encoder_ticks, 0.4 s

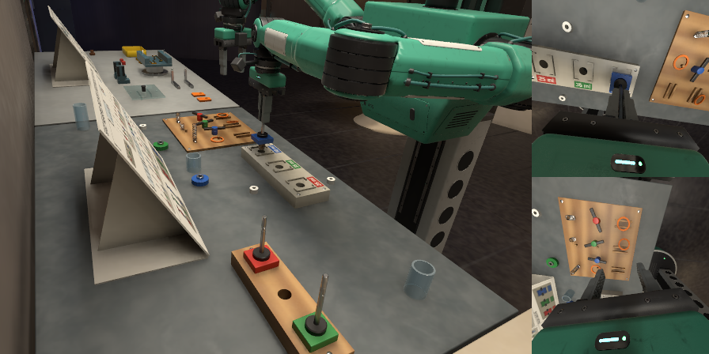R joints -1 116 1 127 -69 74 -71, 403 -421 185, 0 0 -100, -96 -28 0, 60. L joints 94 -3 -91 97 -86 88 -80, 425 -162 122, 0 0 -100, 0 -100 0, 7. Torso joints 580. Base. Camera 888 658 453, -45 -76 -48, -88 47 7
2032,3367,2065,3495,1262,2894,1235,60,3121,2012,1014,3155,1066,3053,1143,7,580,0,0,2048

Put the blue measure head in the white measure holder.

2032,3367,2065,3495,1262,2894,1235,60,3114,2013,1006,3156,1058,3046,1143,0,580,0,0,2048
